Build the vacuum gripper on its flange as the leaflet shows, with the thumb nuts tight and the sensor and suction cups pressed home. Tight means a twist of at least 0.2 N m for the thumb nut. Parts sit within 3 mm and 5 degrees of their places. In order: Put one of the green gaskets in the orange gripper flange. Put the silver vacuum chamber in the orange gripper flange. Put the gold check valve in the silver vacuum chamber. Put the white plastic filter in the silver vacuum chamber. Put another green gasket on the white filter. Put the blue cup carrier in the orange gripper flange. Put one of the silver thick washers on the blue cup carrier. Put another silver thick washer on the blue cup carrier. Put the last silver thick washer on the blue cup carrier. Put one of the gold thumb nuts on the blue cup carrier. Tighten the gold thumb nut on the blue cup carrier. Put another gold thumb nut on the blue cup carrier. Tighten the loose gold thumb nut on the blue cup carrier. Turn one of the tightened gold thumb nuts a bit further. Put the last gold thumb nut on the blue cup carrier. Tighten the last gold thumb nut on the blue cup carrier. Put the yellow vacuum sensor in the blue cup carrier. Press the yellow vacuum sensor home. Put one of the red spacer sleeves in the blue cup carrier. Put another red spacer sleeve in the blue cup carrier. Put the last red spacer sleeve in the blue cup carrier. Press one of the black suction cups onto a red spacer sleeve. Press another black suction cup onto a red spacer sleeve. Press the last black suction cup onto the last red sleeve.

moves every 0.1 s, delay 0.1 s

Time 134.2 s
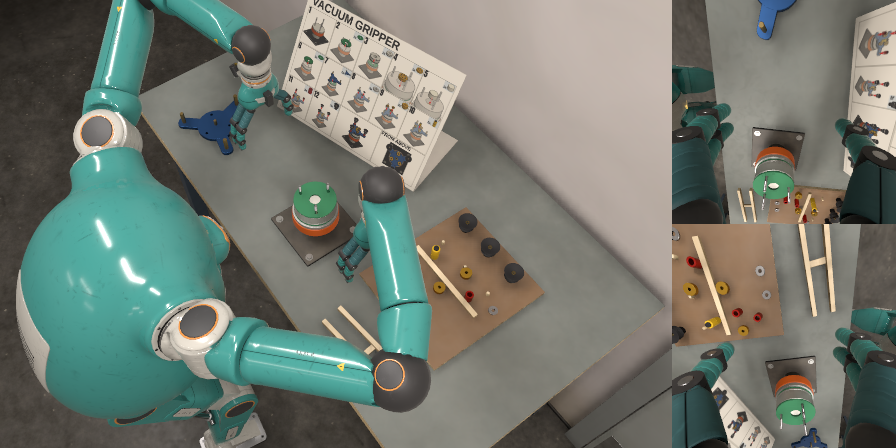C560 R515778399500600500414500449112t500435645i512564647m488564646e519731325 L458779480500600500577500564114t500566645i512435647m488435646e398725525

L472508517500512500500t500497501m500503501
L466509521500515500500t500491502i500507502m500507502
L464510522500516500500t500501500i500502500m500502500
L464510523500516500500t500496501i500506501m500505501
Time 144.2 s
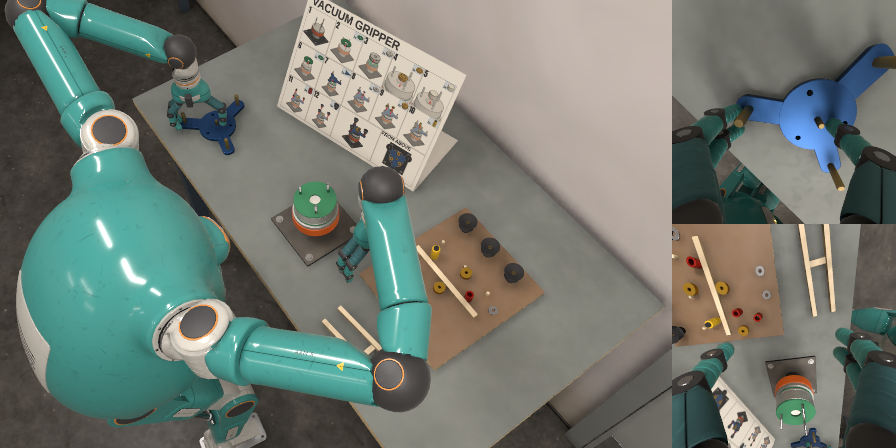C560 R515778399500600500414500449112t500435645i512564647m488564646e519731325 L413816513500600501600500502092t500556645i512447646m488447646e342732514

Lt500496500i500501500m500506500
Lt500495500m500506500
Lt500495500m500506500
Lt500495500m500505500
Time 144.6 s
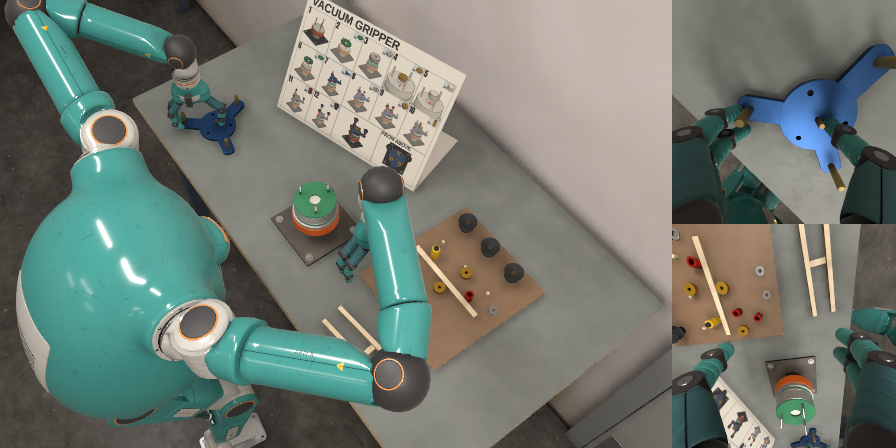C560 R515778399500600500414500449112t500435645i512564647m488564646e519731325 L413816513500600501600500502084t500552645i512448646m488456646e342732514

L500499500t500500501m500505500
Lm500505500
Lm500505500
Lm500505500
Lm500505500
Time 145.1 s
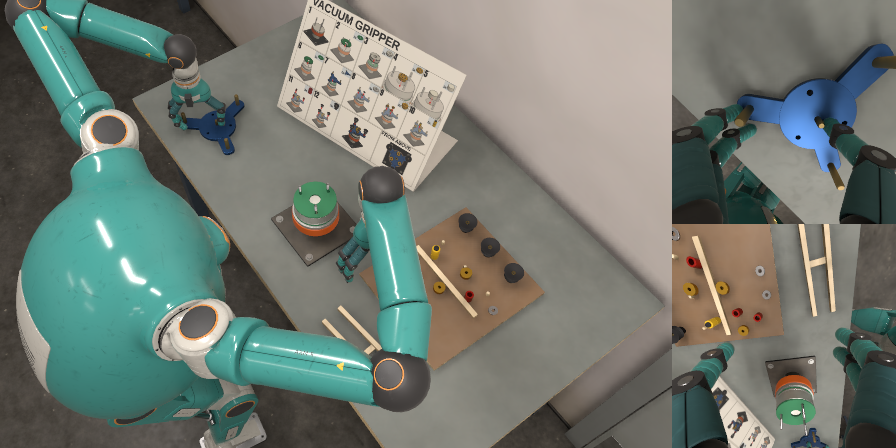C560 R515778399500600500414500449112t500435645i512564647m488564646e519731325 L413816513500600501600500502080t500552646i512448646m488462646e342732514

Lm500505500
Lm500505500
Lm500505500
Lm500505500
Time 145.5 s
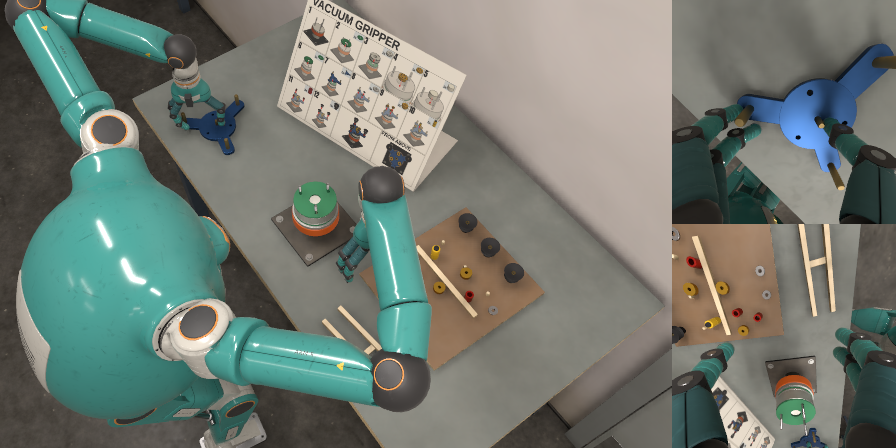C560 R515778399500600500414500449112t500435645i512564647m488564646e519731325 L413816513500600501600500502078t500552646i512448646m488467646e342732514

Lm500505500
Lm500505500
Lm500505500
Lm500505500
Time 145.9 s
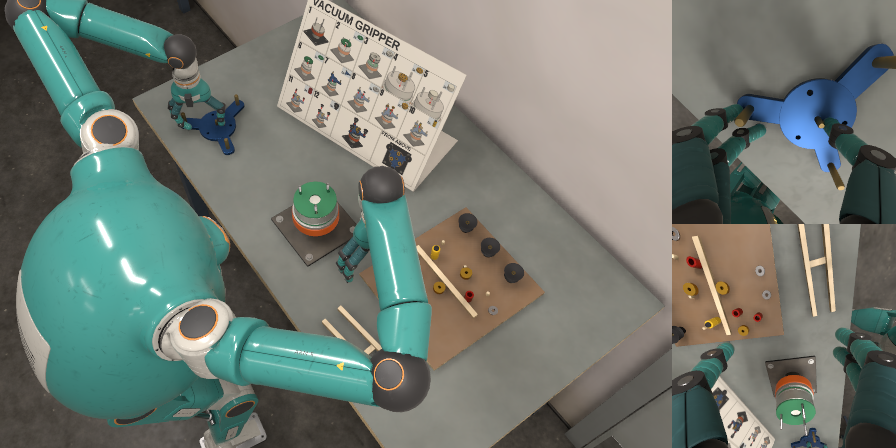C560 R515778399500600500414500449112t500435645i512564647m488564646e519731325 L413816513500600501600500502075t500552646i512448646m488473646e342732514

Lm500505500
Lm500505500
Lm500504500
Lm500504500
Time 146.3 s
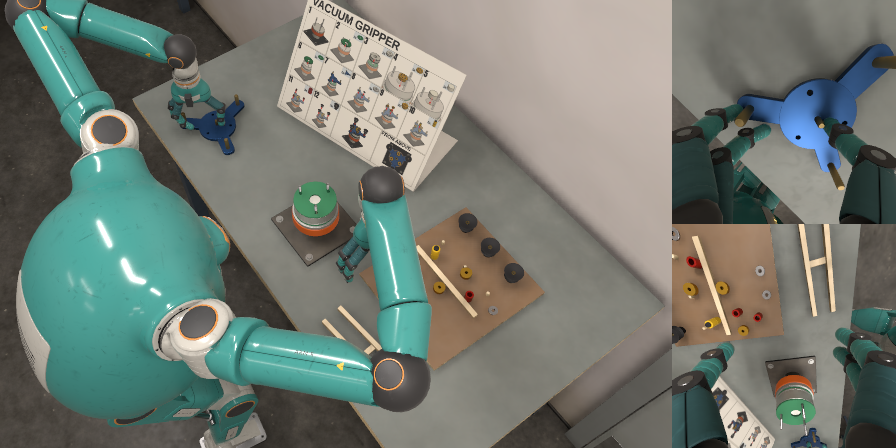C560 R515778399500600500414500449112t500435645i512564647m488564646e519731325 L413816513500600501600500502073t500552646i512448646m488478646e342732514

Lm500504500
Lm500504500
L500498500m500504500
L500497500m500505500
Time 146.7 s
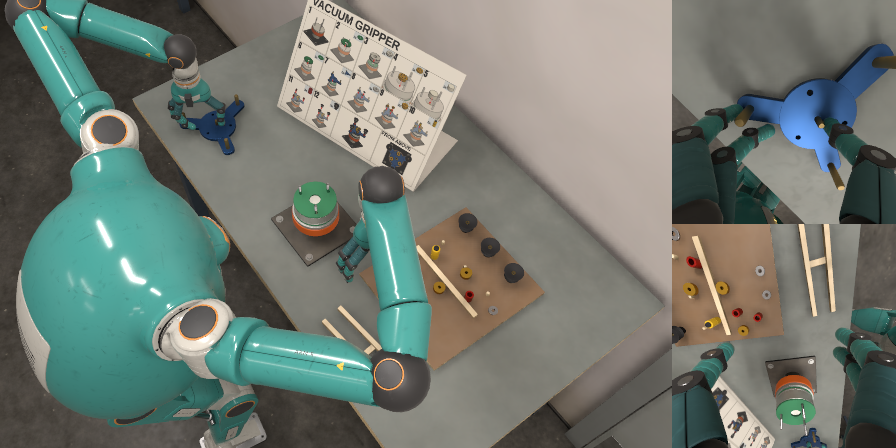C560 R515778399500600500414500449112t500435645i512564647m488564646e519731325 L413816513500600501600500502070t500552646i512448646m488483646e342732514

L500496500
L500497500m500505500
L500497500m500505500
Lm500505500
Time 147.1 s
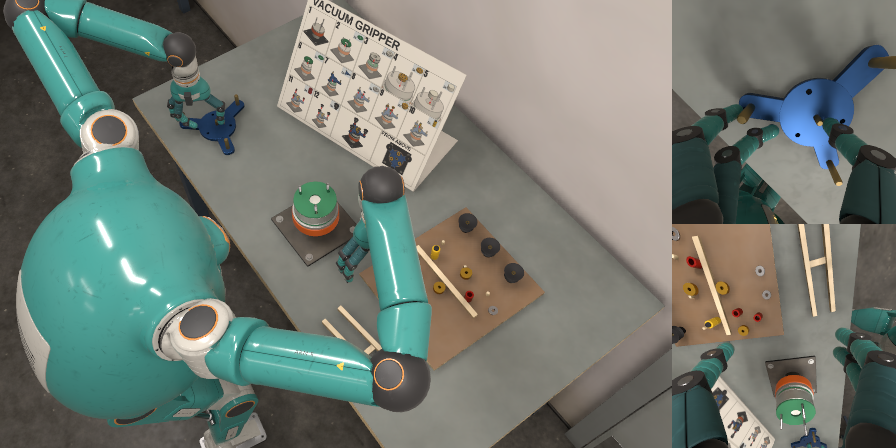C560 R515778399500600500414500449112t500435645i512564647m488564646e519731325 L413814513500600501600500502068t500552646i512448646m488487646e342732514

L500499500m500505500
Lm500505500
Lt500492500i500505501m500503499
Lt500482499i500512501m500508496
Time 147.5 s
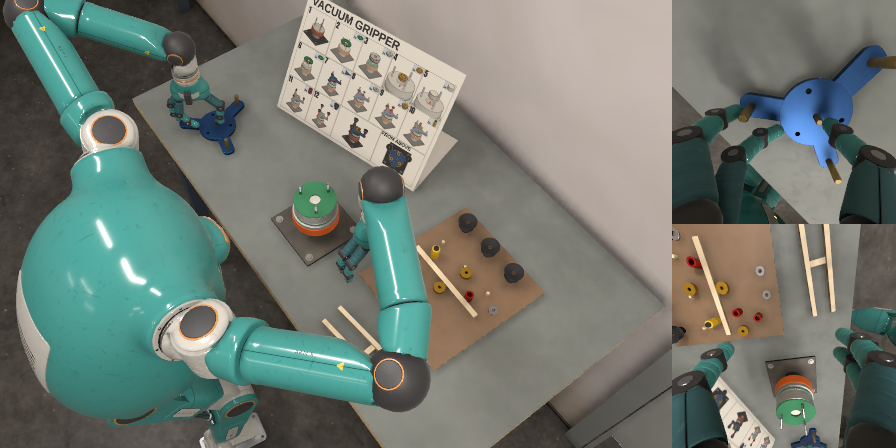C560 R515778399500600500414500449112t500435645i512564647m488564646e519731325 L413814513500600501600500502065t500552646i512448646m488494647e342732514

L500501500t500497500i500501500m500501500
L500503500t500488499i500510500m500506497
L499505500t500478497i500521499m500511494
L499505500t500467494i500529498m500518490
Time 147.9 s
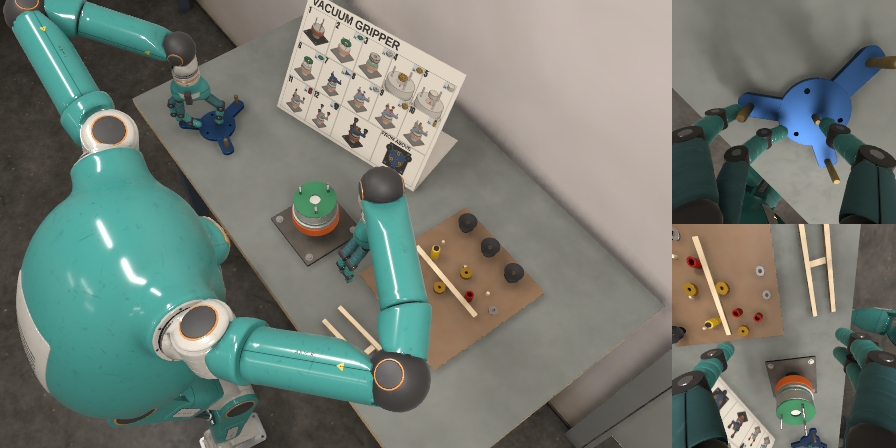C560 R515778399500600500414500449112t500435645i512564647m488564646e519731325 L413814513500600501600500502059t500548646i512448646m488498645e342732514

L499505500i500530498
R500500501 L498505501t500469494i500533497m500510496
Li500535497m500504499
Lt500472495i500536497
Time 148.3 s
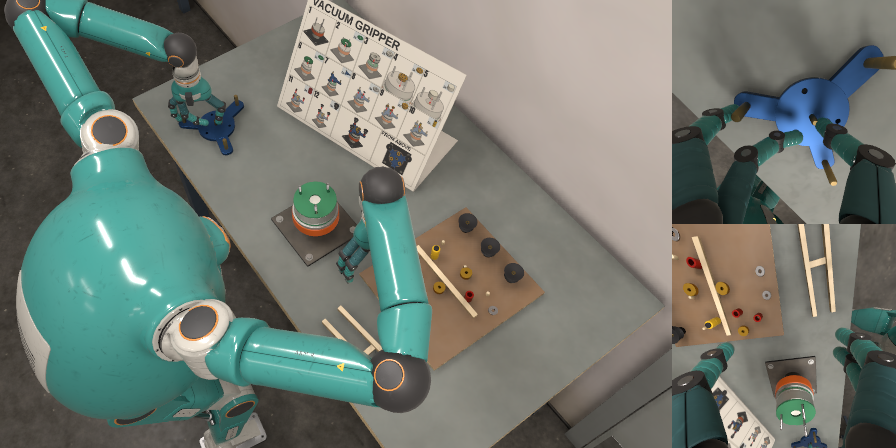C560 R516778399500600500414500449112t500435645i512564647m488564646e519731325 L413814513501600501600499501047t500544645i512445646m488515636e342732514

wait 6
L498503501t500486499i500519500
Lt500501500i500500501
Lt500501500i500499500m500498500
L498502500t500502500i500497500m500497500
Lt500503500i500497500m500495501
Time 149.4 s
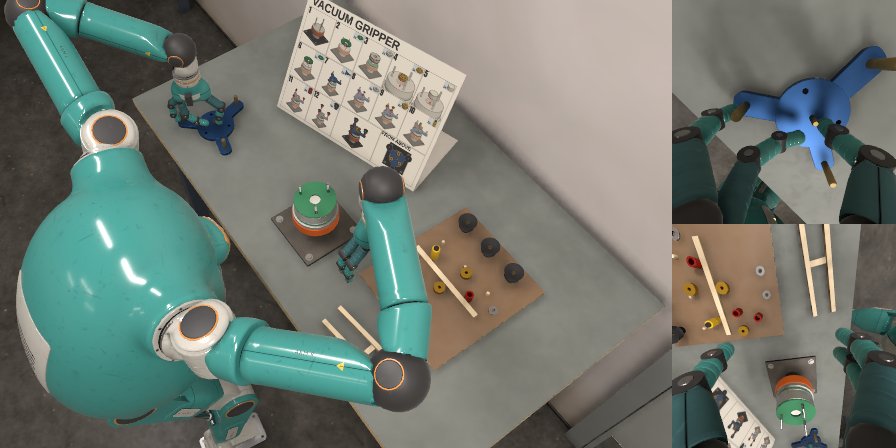C560 R516778399500600500414500449112t500435645i512564647m488564646e519731325 L413815513500600501600500502049t500546645i512444646m488516636e342732514

Lt500507500i500493500m500484505
Lt500515500i500487500m500469508
Lt500518501i500485501m500453510
Lt500511500i500489500m500449507
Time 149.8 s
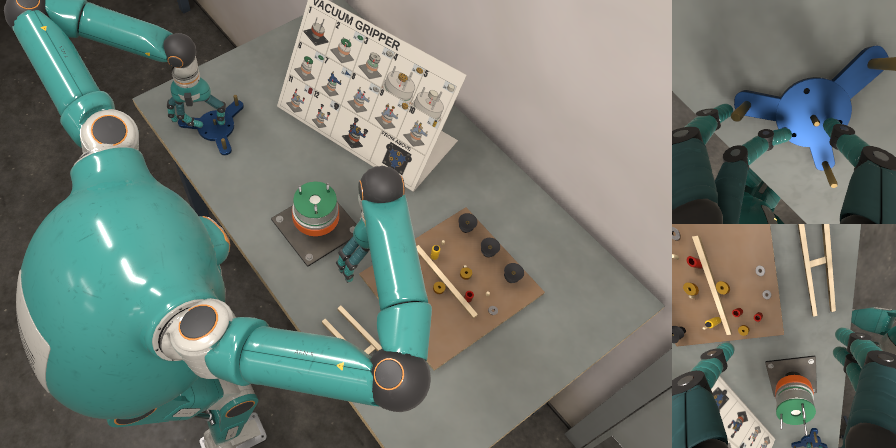C560 R515778399500600500414500449112t500435645i512564647m488564646e519731325 L413815513500600501600500502067t500553645i512437646m488502640e342732514

Lt500504500i500496500m500460504
L500501500t500497500i500503500m500470499
L500502500t500496500i500505500
L500502500i500506500
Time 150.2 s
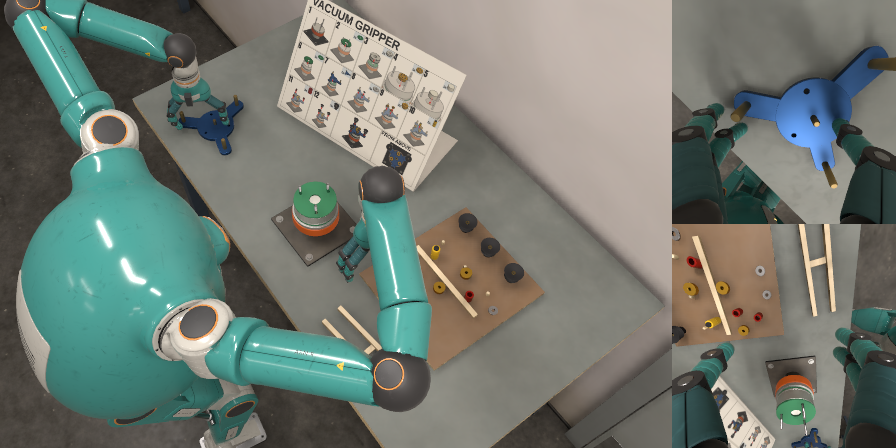C560 R516778399500600500414500449112t500435645i512564647m488564646e519731325 L413815513500600501600500502108t500562645i512428647m488447648e342732514

Li500506500
Li500506500
Li500506500m500499500
Li500506500
L499500501500501501500
L499500502500502502500
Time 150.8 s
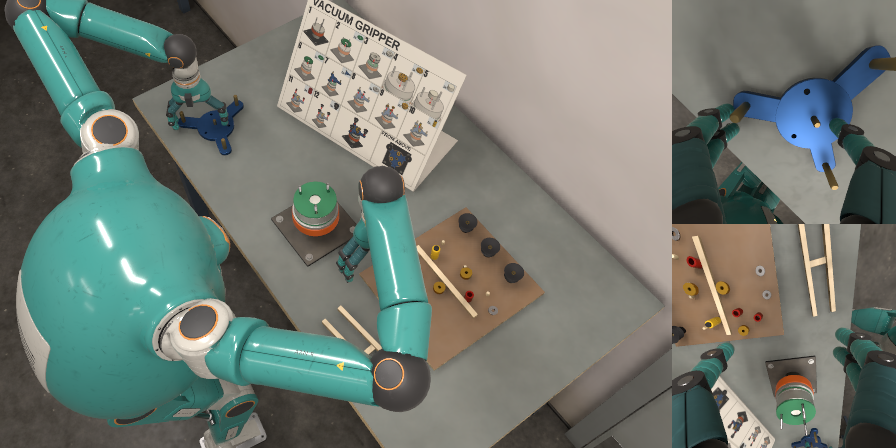C560 R516778399500600500414500449112t500435645i512564647m488564646e519731325 L413815513500600501600500502103t500560645i512439647m488441646e342732514

L499500501500502502500
L499500501499502502500
hold
L499501500
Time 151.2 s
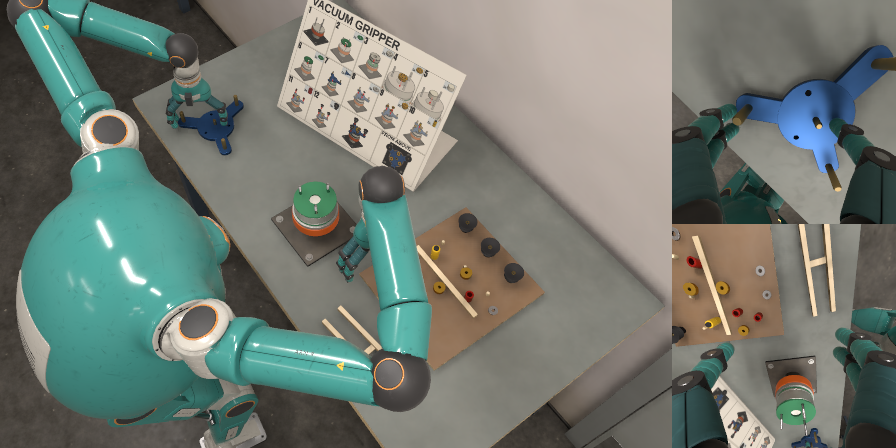C560 R516778399500600500414500449112t500435645i512564647m488564646e519731325 L412815514497600500600503499103t500560645i512441647m488441646e343732515

hold
hold
L500501499t500499501
L499501498
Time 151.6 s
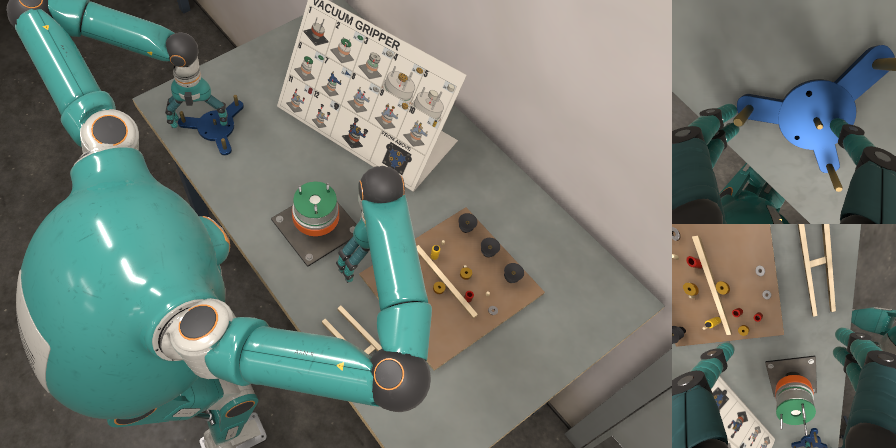C560 R516778399500600500414500449112t500435645i512564647m488564646e519731325 L412815514497600500600503499103t500561645i512441647m488441646e343732515

hold
hold
Lt500498500
hold
hold
L500501500t500497500
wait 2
L499500501t500498501
L499500502t500498501
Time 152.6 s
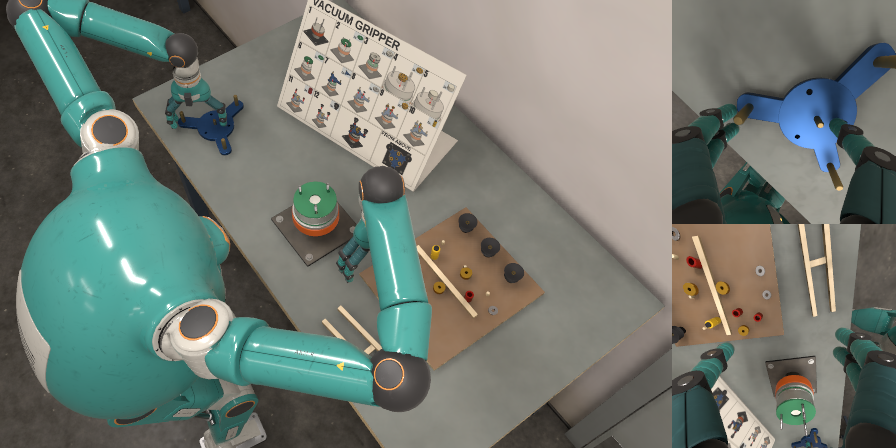C560 R516778399500600500414500449112t500435645i512564647m488564646e519731325 L412815513498600500600502499102t500560645i512441647m488441646e343732515

hold
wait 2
Lt500495500i500505500m500506500
Lt500496500
Li500505500m500506500
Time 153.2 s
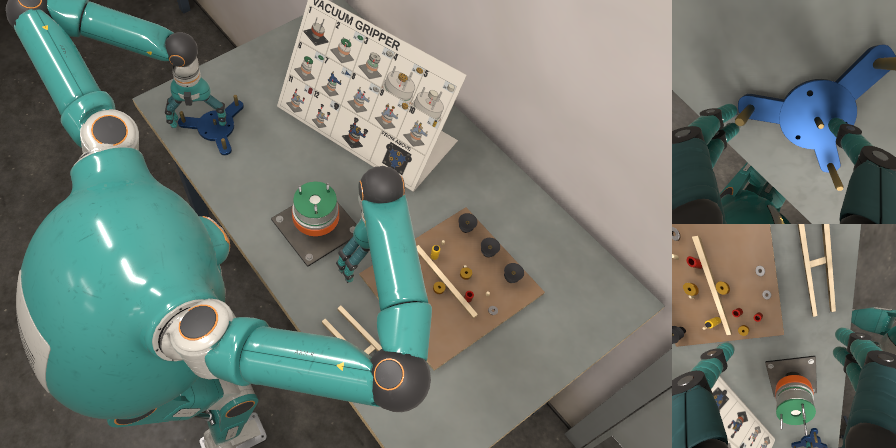C560 R516778399500600500414500449112t500435645i512564647m488564646e519731325 L412815514497600500600503498100t500559646i512442647m488442646e343732514

Lt500497500i500505500m500506500
Li500505500m500506500
Lt500497500i500505500m500506500
Lt500496500i500505500m500506500
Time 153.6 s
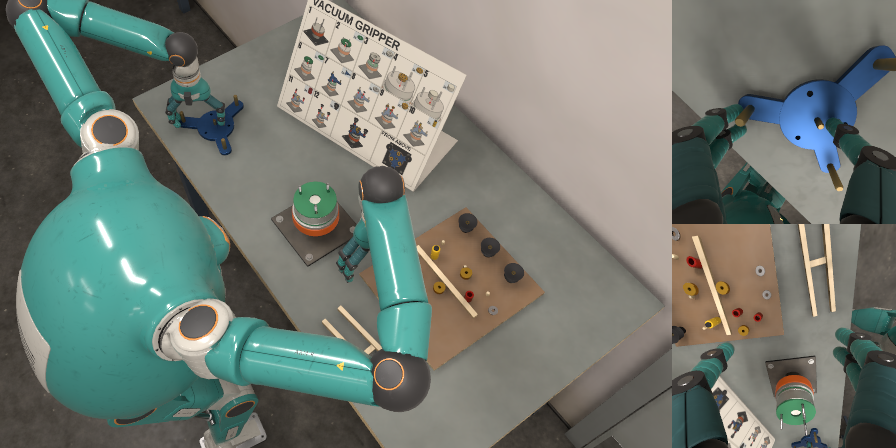C560 R516778399500600500414500449112t500435645i512564647m488564646e519731325 L412815514497600500600503499089t500556646i512448647m488451646e343732514

Lt500495500i500500501m500506500
Lt500495500i500499500m500506500
Lt500495500m500506500
Lt500495500m500505500
Lt500501500m500505500
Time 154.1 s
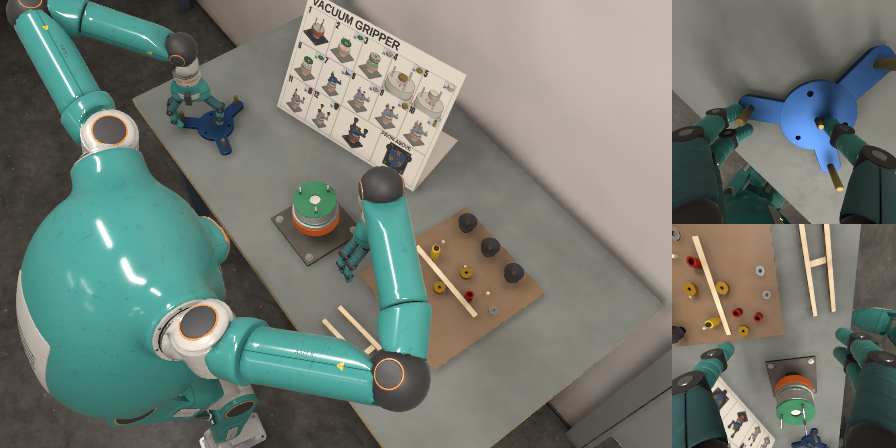C560 R516778399500600500414500449112t500435645i512564647m488564646e519731325 L412815514497600500600503499083t500552645i512448647m488457646e343732514

L499500500t500501500m500505500
Lm500505500
Lm500505500
Lm500505500
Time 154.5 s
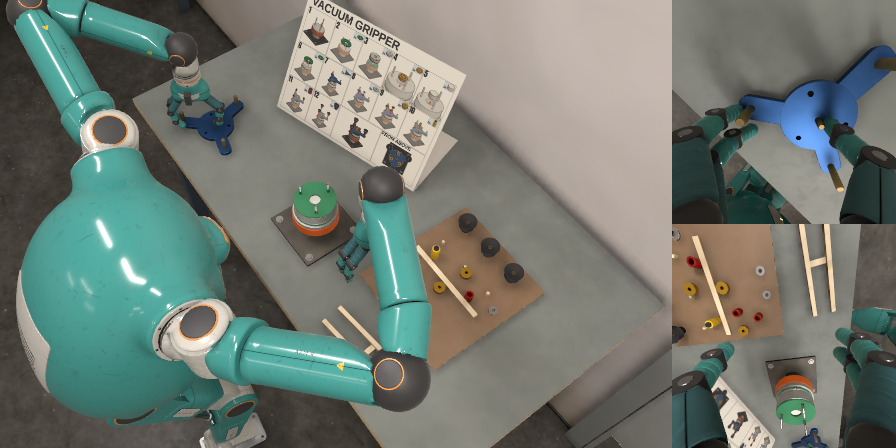C560 R516778399500600500414500449112t500435645i512564647m488564646e519731325 L412815514497600500600503498080t500553645i512448647m488464646e343732514

Lm500505500
Lm500505500
Lm500505500
Lm500505500
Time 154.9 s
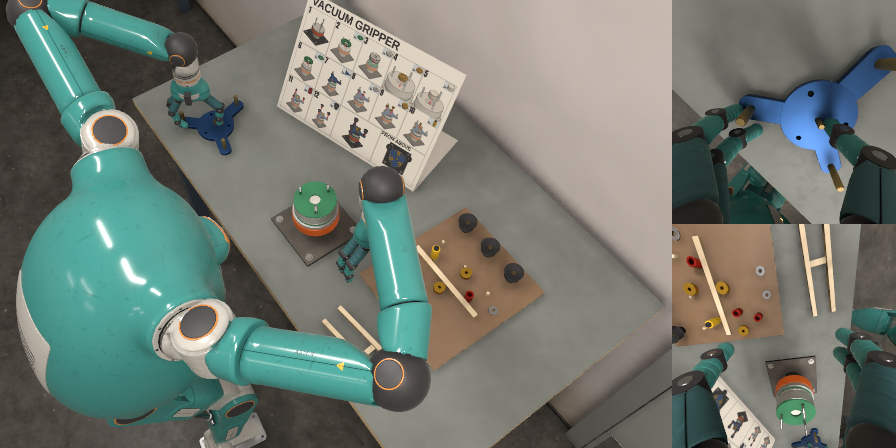C560 R516778399500600500414500449112t500435645i512564647m488564646e519731325 L412815514497600500600503499077t500553645i512448647m488469646e343732514

Lm500505500
Lm500504500
Lm500504500
Lm500504500
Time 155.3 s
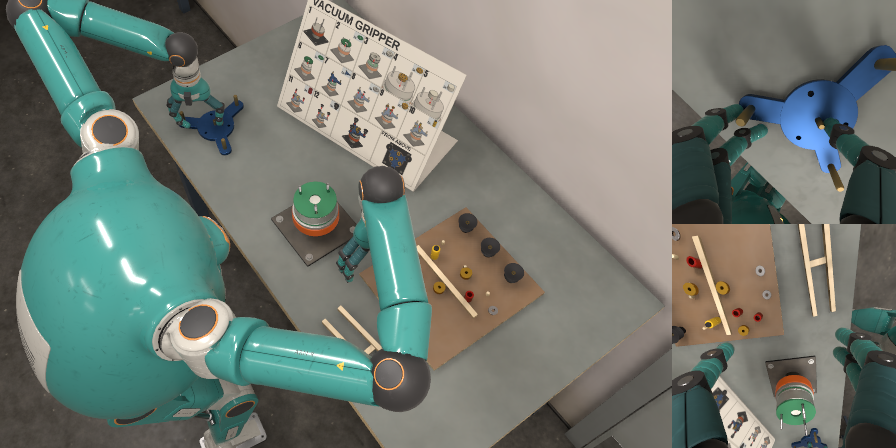C560 R516778399500600500414500449112t500435645i512564647m488564646e519731325 L412815514497600500600503498074t500553645i512448647m488475646e343732514

Lm500504500
Lm500504500
Lm500504500
Lm500504500
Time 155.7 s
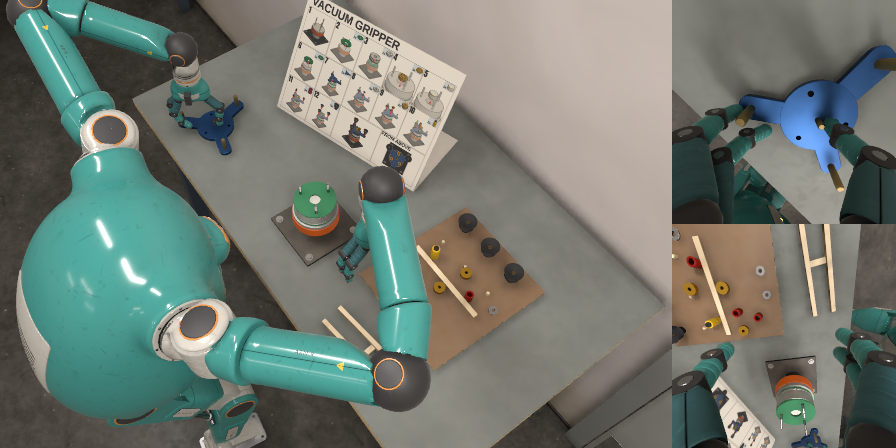C560 R516778399500600500414500449112t500435645i512564647m488564646e519731325 L412815514497600500600503498072t500553645i512448647m488480646e343732514

Lm500504500
Lm500504500
Lm500504500
Lm500504500
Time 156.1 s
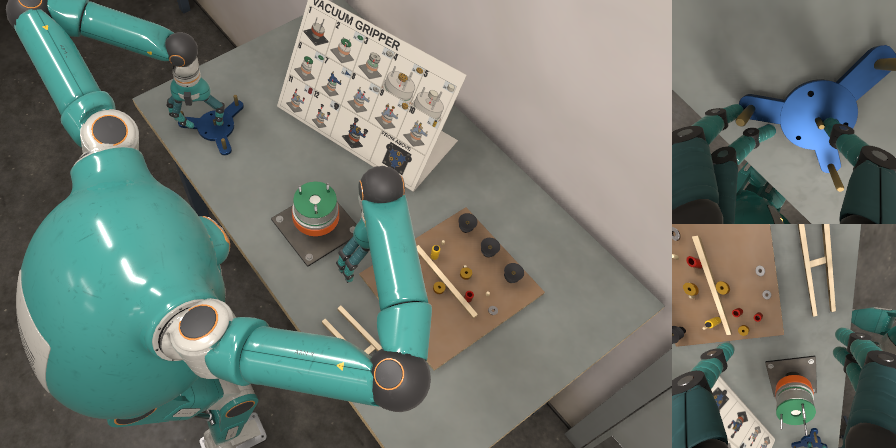C560 R516778399500600500414500449112t500435645i512564647m488564646e519731325 L412815514497600500600503498070t500553645i512448647m488484646e343732514

Lm500504500
Lm500504500
Lm500504500
Lm500504500
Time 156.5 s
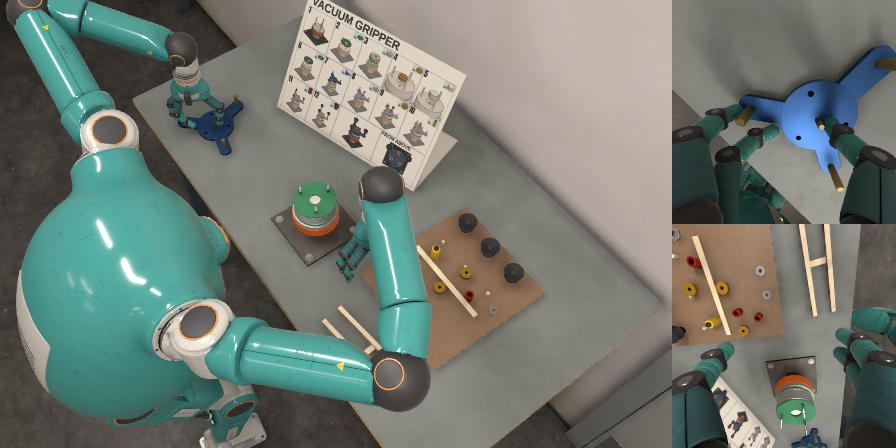C560 R516778399500600500414500449112t500435645i512564647m488564646e519731325 L412815514497600500600503498068t500553645i512448647m488488646e343732514

Lm500504500
Lm500505500
Lm500505500
Lt500491500i500505500m500502498
